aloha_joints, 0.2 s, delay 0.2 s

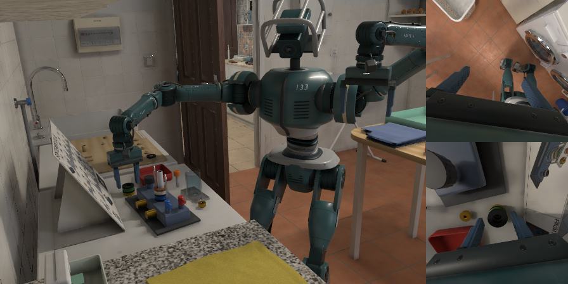R joints 97 49 -109 63 -79 80 -51, 561 -407 894, 0 0 -100, 89 -45 0, 56. L joints -1 126 29 114 134 -96 36, 319 313 1157, 0 0 -100, 0 -100 0, 110. Torso joints 355. Base. Camera 1408 499 1411, -80 -52 -30, -53 85 -5
[-0.014, 2.195, 0.500, 1.984, 2.333, -1.682, 0.628, 1.00, 1.696, 0.854, -1.904, 1.096, -1.387, 1.397, -0.890, 0.51, 0.355, 0.000, 0.000, 0.000]

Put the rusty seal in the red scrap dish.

[-0.014, 2.195, 0.500, 1.984, 2.333, -1.682, 0.627, 1.00, 1.843, 0.765, -1.906, 1.090, -1.331, 1.535, -0.813, 0.51, 0.354, 0.000, 0.000, 0.000]
